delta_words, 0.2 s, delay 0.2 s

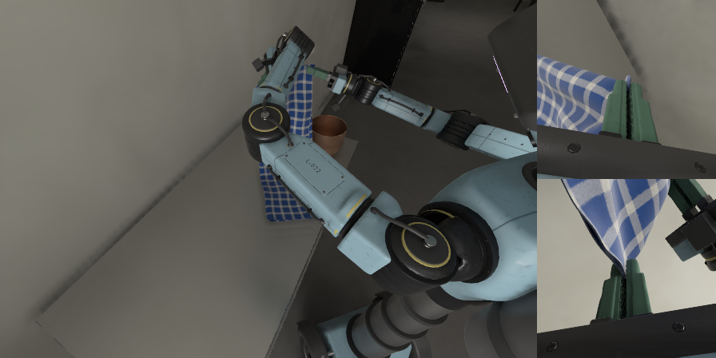R 139 342 825, -93 -24 28, -27 -10 -96, 3. L -25 376 786, -47 73 49, -14 -61 78, 3. Camera 743, -1 73 68, 100 1 0

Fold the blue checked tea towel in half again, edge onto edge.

R down 35 away 8 tipaway 1 close 3 L left 1 down 35 away 11 tipaway 1 cw 1 tipright 1 close 3
